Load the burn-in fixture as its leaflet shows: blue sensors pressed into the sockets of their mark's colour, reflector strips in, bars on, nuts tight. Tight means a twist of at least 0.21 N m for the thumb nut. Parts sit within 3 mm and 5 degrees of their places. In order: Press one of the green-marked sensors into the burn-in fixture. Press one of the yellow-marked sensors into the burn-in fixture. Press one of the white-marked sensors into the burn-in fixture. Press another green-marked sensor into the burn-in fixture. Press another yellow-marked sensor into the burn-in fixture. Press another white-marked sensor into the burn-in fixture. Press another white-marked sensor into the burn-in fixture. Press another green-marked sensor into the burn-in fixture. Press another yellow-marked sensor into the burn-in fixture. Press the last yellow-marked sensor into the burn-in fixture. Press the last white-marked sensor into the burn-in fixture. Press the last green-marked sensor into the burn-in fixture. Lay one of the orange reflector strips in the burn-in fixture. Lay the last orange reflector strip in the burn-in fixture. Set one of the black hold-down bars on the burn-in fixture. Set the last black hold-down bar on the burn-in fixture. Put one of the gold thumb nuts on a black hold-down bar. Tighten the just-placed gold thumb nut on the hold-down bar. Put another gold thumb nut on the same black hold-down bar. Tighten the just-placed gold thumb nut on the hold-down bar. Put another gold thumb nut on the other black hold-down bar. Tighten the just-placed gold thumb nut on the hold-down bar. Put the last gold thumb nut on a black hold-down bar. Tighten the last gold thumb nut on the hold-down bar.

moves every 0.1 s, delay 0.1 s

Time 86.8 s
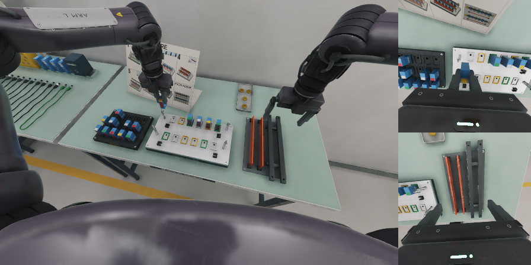C556 R575602331499600500597501477110e612512269 L465609362500600500597500477019e419522307

L531520496500500500500
L519527496e518513509
L508528496e510513507
L501526497e505514506
L498521499
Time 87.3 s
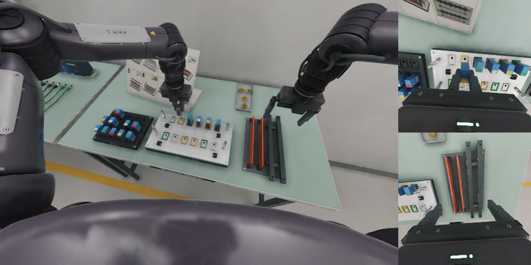C556 R575602331499600500597501477110e612512269 L477620360500600499597500477019e426527311

L498517499
L499510499e502512503
L499505499
L498502499
hold
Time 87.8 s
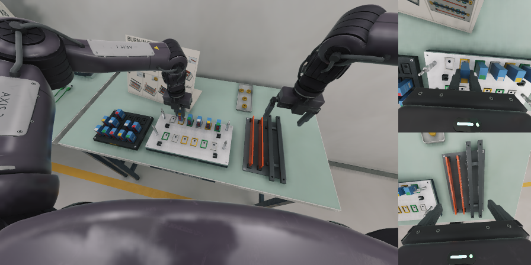C556 R575602331499600500597501477110e612512269 L477629360500600500597500477019e426532313

hold
hold
hold
L498500500
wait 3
L500500498
L500502498
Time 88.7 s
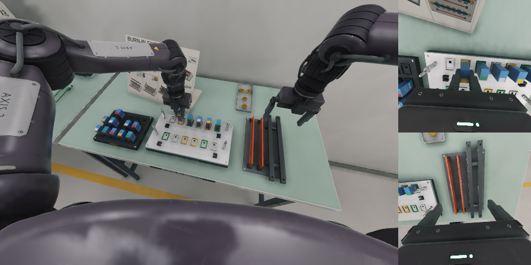C556 R575602331499600500597501477110e612512269 L477629360500600500597500477019e426533313

L499503498
L499503499
L499503499
L499502499
hold
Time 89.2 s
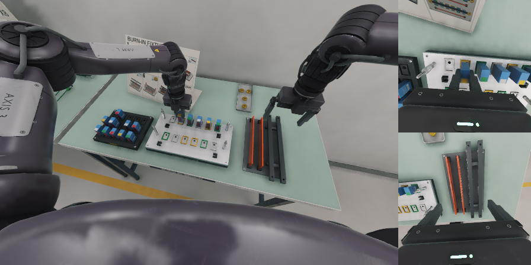C556 R575602331499600500597501477110e612512269 L477631360500600500597500477019e426534313

hold
hold
hold
hold
L499501499
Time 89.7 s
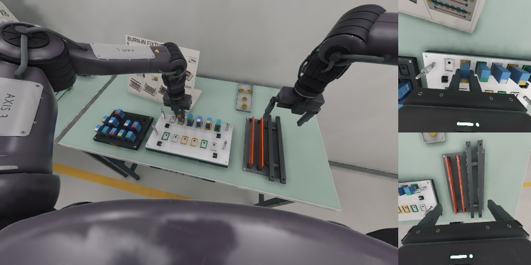C556 R575602331499600500597501477110e612512269 L477631360500600500597500477019e426534313

L499502499
L499503499
L499503499
hold
hold
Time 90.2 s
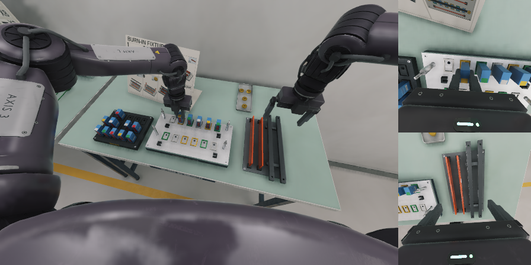C556 R575602331499600500597501477110e612512270 L477632360500600500597500477019e426534313

L499502500
hold
L498502499
hold
L499503500
hold
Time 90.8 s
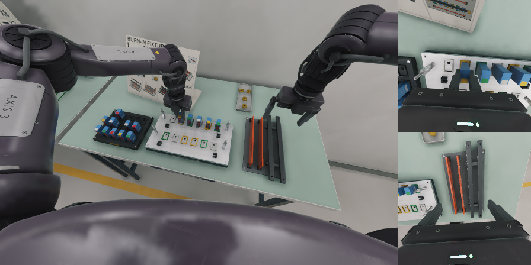C556 R575602331499600500597501477110e612512270 L477632360500600500597500477019e426535313

L499503500500499500500
L499503499500498500500
L499503499500498500500
L499504499501498501500
L498504499503499502500
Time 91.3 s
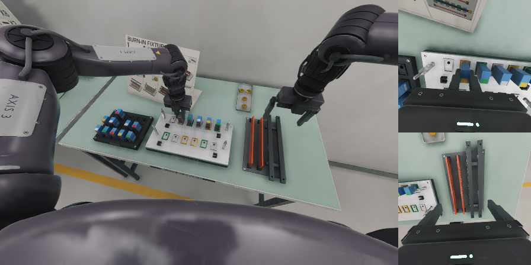C556 R575602332499600500597501477110e612512270 L477632360500600499598500479019e426535314

L498504500504499504500
L497505501505499505500
L496506502505499504500
L496504502
hold
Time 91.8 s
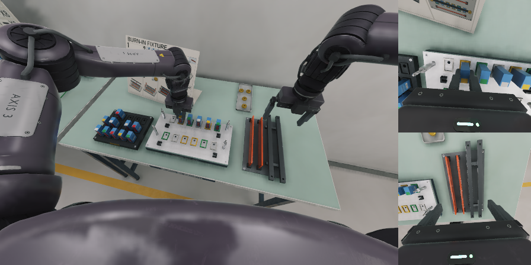C556 R575602332499600500597501477110e612512271 L477633361495600505598506480019e427535315

L496503502502498502500
hold
L496502502
hold
hold
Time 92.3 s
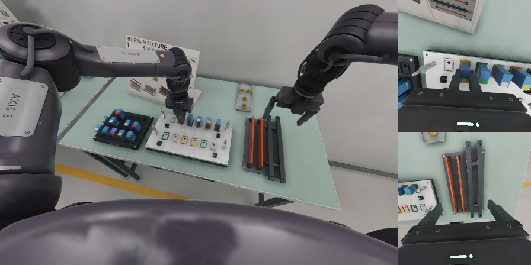C556 R575602332499600500597501477110e612512270 L477633360494600506598507480019e427534314

L495502503
L494502504
L494502505
hold
L494502504502499502500
L495502503502501502500
L496502501
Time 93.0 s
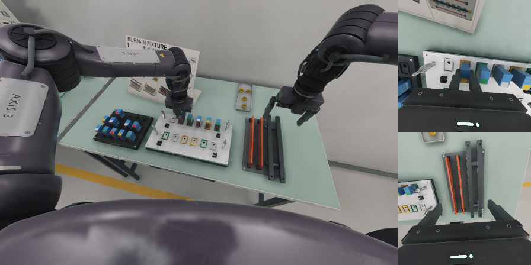C556 R575602332499600500597501477110e612512271 L477633361495600505598506479019e427535314

L497503500503501502500
L497503499502501501500
L497502498
L498502498501499501500
L498503497500498501500
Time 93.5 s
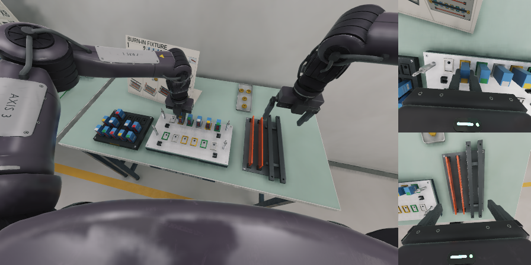C556 R575602332499600500597501477110e612512270 L478633360494600507597507478019e427534314

L498503497500497500500
hold
hold
L499503496
L498503495
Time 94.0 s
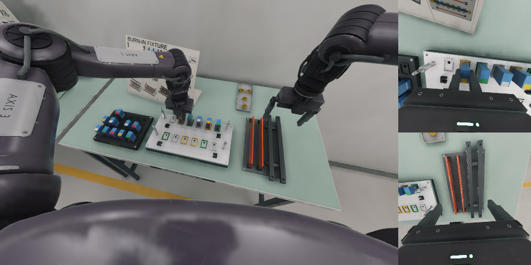C556 R575602331499600500597501477110e612512269 L478633359494600508598507479019e427534313

L497503495
hold
L496503495
L495503495
hold
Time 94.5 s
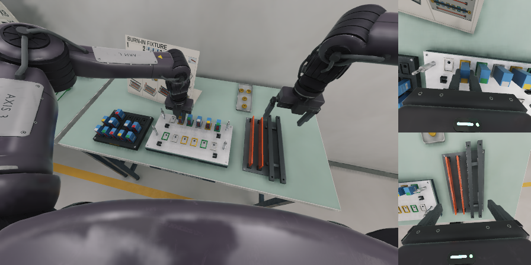C556 R575602331499600500597501477110e612512269 L477633359495599509598507479019e426534313

L494503496
hold
L493503497
L494504498
hold
